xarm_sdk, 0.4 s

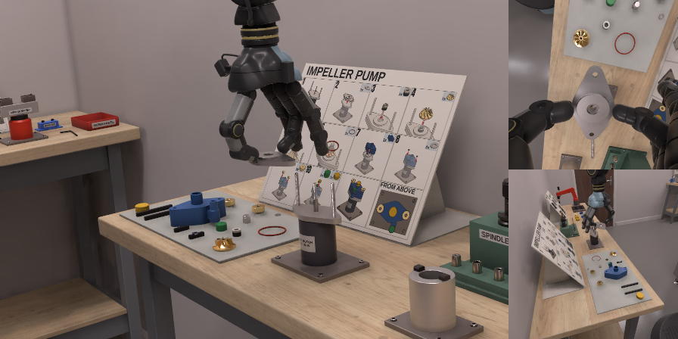R 635 -381 1026, 0 0 -100, 91 42 0, 48, tips 0 -37 160, 30 94 176, 0 35 162, -30 94 176. Base. Camera 226 -1651 1334, 28 93 -24, 95 -31 -8
arm.set_servo_cartesian([635.4, -380.6, 1025.7, -179.9, -0.3, 114.9])
arm.set_gripper_position(267)
arm.move_thumb(0.0, -36.7, 160.2)
arm.move_index(30.3, 94.2, 176.3)
arm.move_middle(0.0, 34.5, 162.2)
arm.move_ring(-30.3, 94.4, 176.3)
base.move(0.0, 0.0, 0.0)

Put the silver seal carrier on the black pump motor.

arm.set_servo_cartesian([632.0, -425.4, 1028.0, -180.1, -0.1, 107.0])
arm.set_gripper_position(181)
arm.move_thumb(0.0, -28.4, 156.8)
arm.move_index(30.3, 95.0, 176.4)
arm.move_middle(0.0, 23.8, 158.5)
arm.move_ring(-30.3, 94.5, 176.2)
